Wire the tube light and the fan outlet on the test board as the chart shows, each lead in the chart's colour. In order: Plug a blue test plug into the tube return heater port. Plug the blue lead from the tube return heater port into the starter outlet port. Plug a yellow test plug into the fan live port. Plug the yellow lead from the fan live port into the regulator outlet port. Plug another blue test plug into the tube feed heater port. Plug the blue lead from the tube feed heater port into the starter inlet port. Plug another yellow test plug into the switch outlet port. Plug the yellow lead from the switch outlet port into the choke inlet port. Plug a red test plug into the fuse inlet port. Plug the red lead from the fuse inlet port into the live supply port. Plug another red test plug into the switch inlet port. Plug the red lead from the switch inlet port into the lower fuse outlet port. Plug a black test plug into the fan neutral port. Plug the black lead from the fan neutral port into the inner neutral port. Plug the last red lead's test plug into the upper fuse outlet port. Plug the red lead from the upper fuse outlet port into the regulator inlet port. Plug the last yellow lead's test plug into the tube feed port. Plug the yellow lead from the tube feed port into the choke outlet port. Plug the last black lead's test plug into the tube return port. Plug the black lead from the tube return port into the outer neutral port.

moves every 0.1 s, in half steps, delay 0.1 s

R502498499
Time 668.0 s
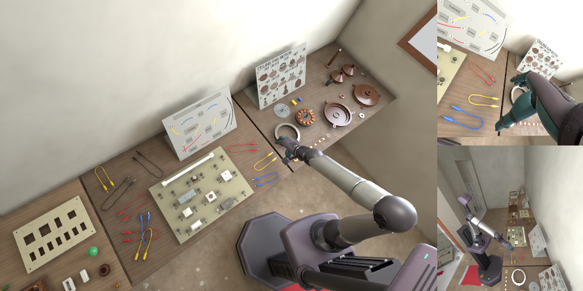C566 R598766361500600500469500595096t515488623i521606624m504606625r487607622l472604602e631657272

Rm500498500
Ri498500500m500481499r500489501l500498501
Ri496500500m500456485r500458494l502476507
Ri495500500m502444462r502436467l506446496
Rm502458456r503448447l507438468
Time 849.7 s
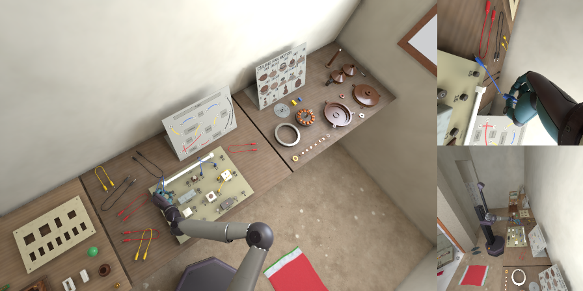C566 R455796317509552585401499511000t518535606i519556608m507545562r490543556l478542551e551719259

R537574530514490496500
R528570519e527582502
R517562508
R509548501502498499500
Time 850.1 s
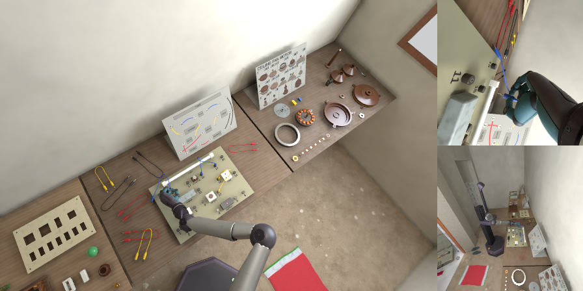C566 R460809322505546589400501506000t518535606i519556608m507545562r490543556l478542551e558735260

R504536498e503538501
R502520499
hold
hold
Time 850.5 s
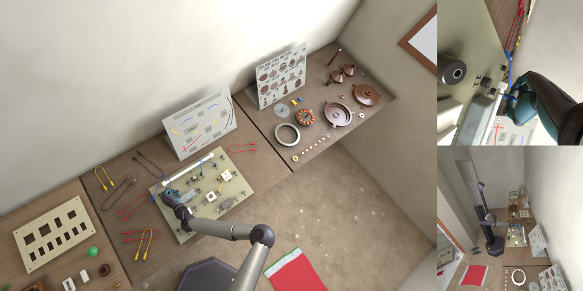C566 R461814322505545589400501505000t518535606i519556608m507545562r490543556l478542551e559740260

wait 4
R502500499
hold
hold
R501502497
R501504497
R502506499
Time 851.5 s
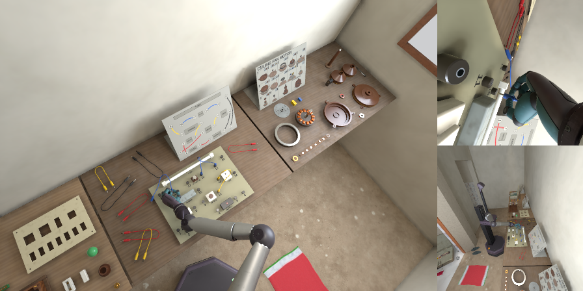C566 R461814322505545589400501505000t518535606i519556608m507545562r490543556l478542551e559741260

R502506499
R502504499
R501504497
R501506497
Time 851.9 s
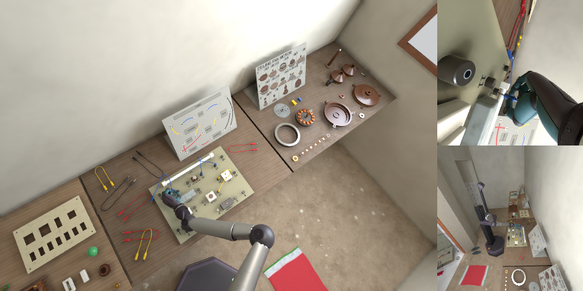C566 R461815323505545589400501505000t518535606i519556608m507545562r490543556l478542551e559741260

R501506497
hold
hold
Rt501507497
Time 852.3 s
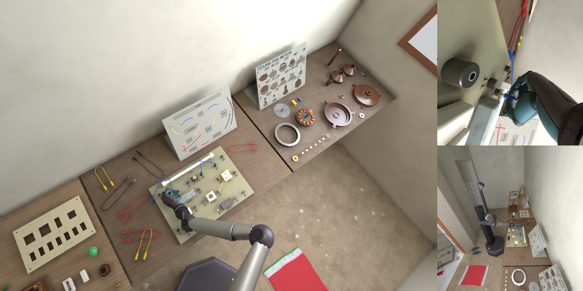C566 R461816323505545589400501505000t518535606i519556608m507545562r490543556l478542551e559742260

Rt501508496i501492495
Rt502510495i502491494
Rt501511495i502489494
Rt502512494i503488493
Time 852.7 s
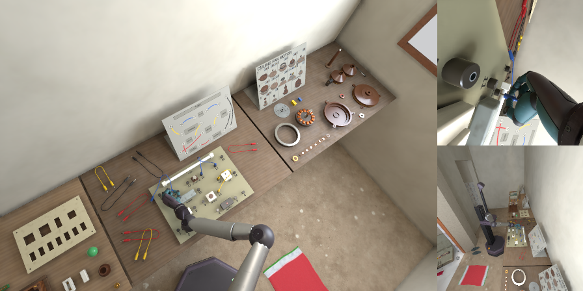C566 R461816322505545589400501505000t518536606i519556608m507545562r490543556l478542551e559742260

Rt502513493i503487492
Rt503517490i504484489
Rt503518489i504483488
Ri504482488
R501502497
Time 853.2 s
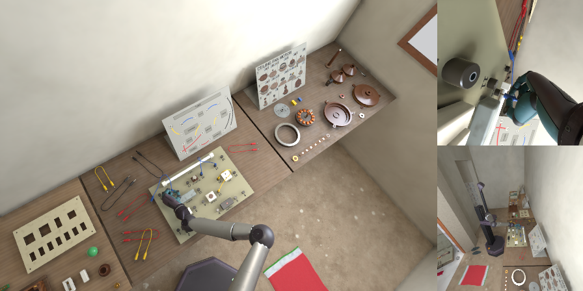C566 R461816322505545589400501505000t518536606i519556608m507545562r490543556l478542551e559742260

R501504497
R501506497
R501506497
R502506499
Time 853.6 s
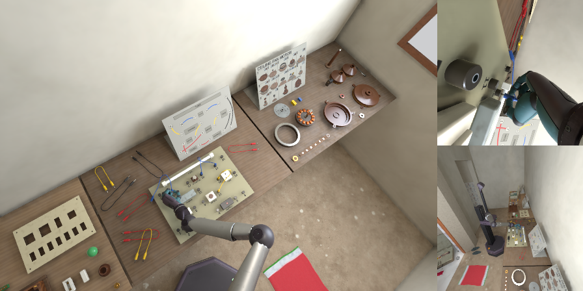C566 R461817322505545589400501505000t518536606i519556608m507545562r490543556l478542551e559743260

R502506499
R501506497
R501508497
R499508498
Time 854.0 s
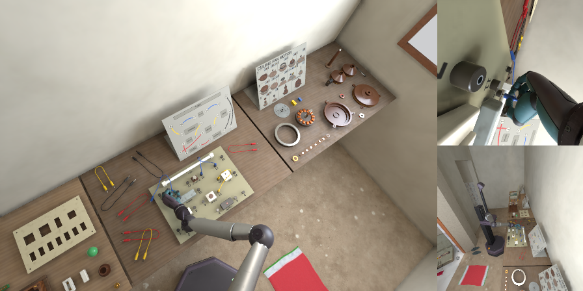C566 R461818322505545589400501505000t518536606i519556608m507545562r490543556l478542551e559744260

R499508498e500514500
R502508499
R502510499
R502510499
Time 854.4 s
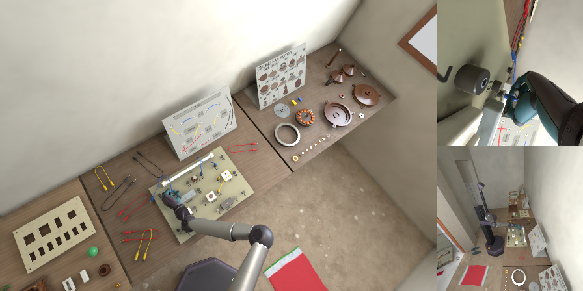C566 R461818322505545589400501505000t517536606i519556608m507545562r490543556l478542551e559745260

R502512499
R502514499
R502512499
R502510499
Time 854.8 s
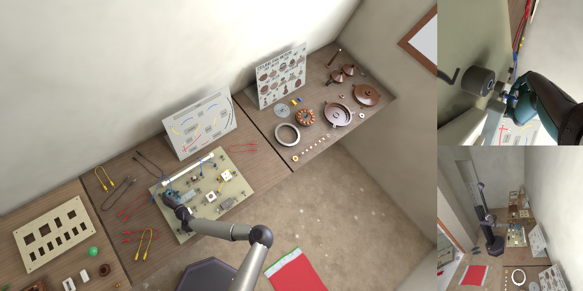C566 R461819322505545589400501505000t517536606i519556608m507545562r490543556l478542551e559746260

R502510499
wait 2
R502506499t503513493i503487492
R502502499t501504498i501496498
R502500499t500499500i500501500
R502498499t500496501i499503500
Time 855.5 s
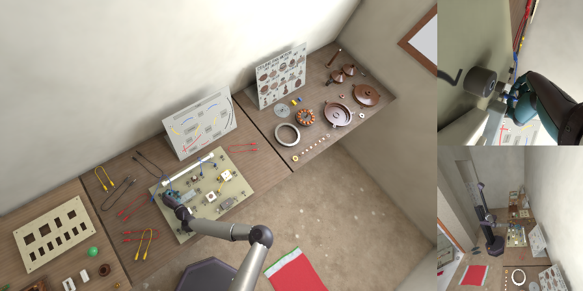C566 R461819322505545589400501505000t517536606i519556608m507545562r490543556l478542551e559745260

R502494495t500494502i499506500m500500501
R502488490t500493501i499507500m500499505r500498504l500500503
R501482482t500497500m500498507r500499504l500498505
R501474476t501500499i500502500m500498508r500497505l500499503
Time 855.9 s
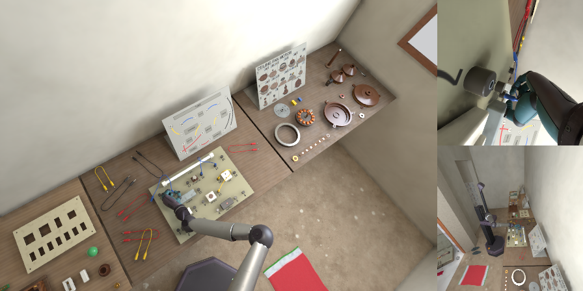C566 R461819321505545589400501505010t517529607i518563608m507544565r490542558l478542553e559744260

R499462472t501502499m500500506r500499506l501498505
R497452468m500501505l501498503e503458497
R497442473
R498442475r500500502l500500502e501450493
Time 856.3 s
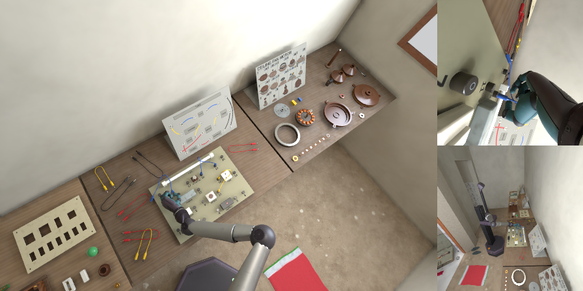C566 R461813317505545589400501505009t518530606i518564608m507543573r490540565l479539558e560737259

R499456483
hold
hold
hold
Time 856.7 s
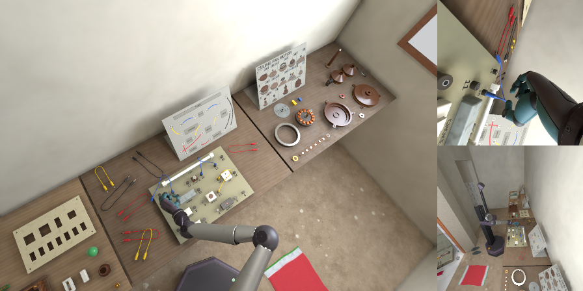C566 R461806315505545589400501505008t518530606i518564608m507544574r490540566l479539560e560733258

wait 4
R499500498
hold
hold
Re488484503
Re466452508
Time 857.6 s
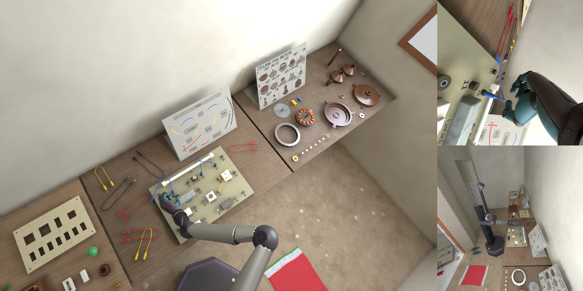C566 R460806315505545589400501505008t518530606i518564608m507544574r490540566l479539560e560732258

Re443422509
Re425408508
Re415406504
Re408410498
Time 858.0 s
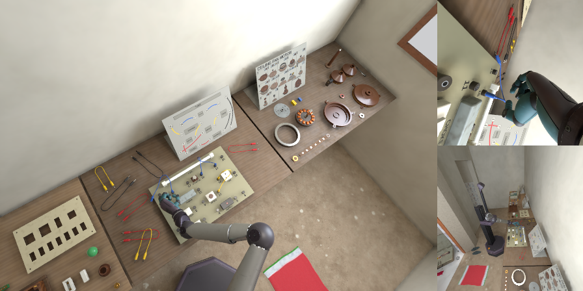C566 R460806315505545589400501505008t518530606i518564608m507544574r490540566l479539560e549719260

Re404416493
Re399424489
Rt500499500i500501500e396430486
R495496498496502500500e405442482
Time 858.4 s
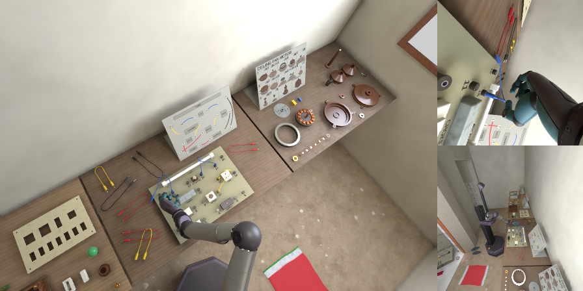C566 R460806315505545589400501505009t518530606i518564608m507544574r490540566l479539560e533706258

R485494496488504498500
R471494493480506498500e439460478
R458494488471510497500
R449492487464512498500
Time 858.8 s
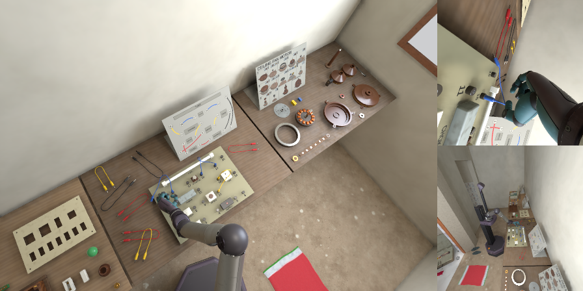C566 R457806314508553584400502508010t518530606i518565608m507544574r490540566l479539560e522698255

R444492487461514499500
R445492489459514500500
R449492492460516502500
R456492493460516502500
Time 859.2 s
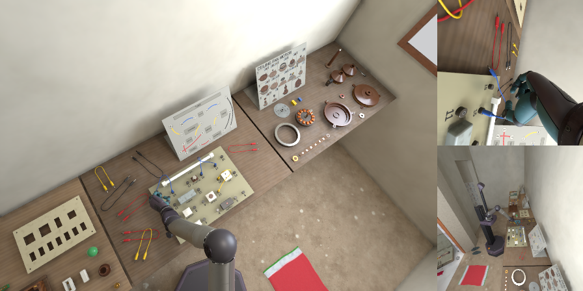C566 R449806312513569571401505514010t518530606i518565608m507544574r490540566l479539560e514694252

R460492493460516504500
R465492495460518504500
R471494497460520504500
R475496502461522506500
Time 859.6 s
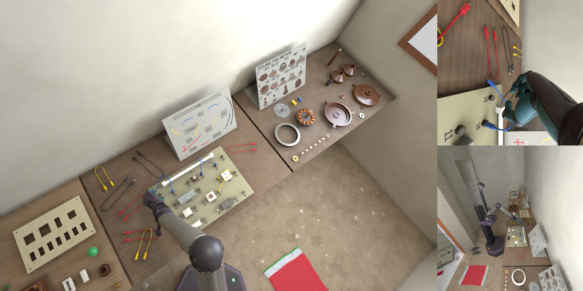C566 R442806310519585549403508523010t518530606i518565608m507544574r490540566l479539560e500689245

R480500504463522505500
R483504505464524507500
R485506506466526506500
R487508510466528508500
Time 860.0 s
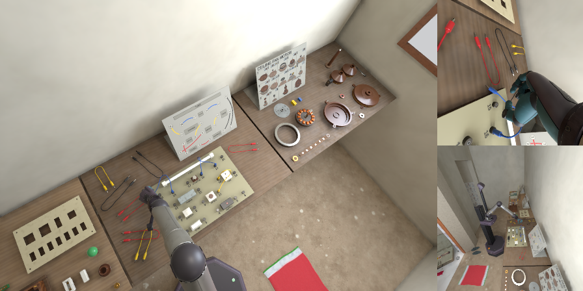C566 R438807310521594527407511534010t518530606i518565608m507544574r490540566l479539560e488689240

R487512510466528508500
R489518511465528510500
R492522512465528510500
R494530511464524513500e484548529
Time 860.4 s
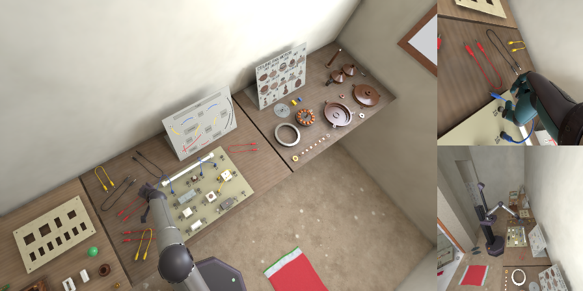C566 R436810311519598508412514545010t518530606i518565608m507544574r490540566l479539560e482693240

R493538509465520515500
R496546506470514515500
R501552502476510515500
R504548498483506512500
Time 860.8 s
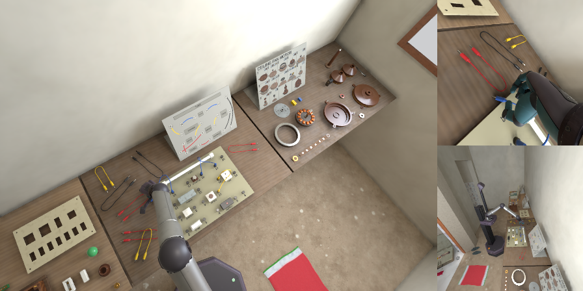C566 R434817312510598486416516552010t518530606i518565608m507544574r490540566l479539560e481704247

R503540497491504508500
R501524497493502505500
hold
R502504499
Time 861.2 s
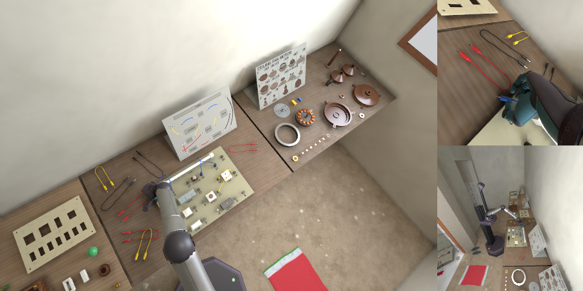C566 R434823312506598480417516553010t518530606i518565608m507544574r490540566l479539560e482708251

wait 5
R504498498
hold
hold
hold
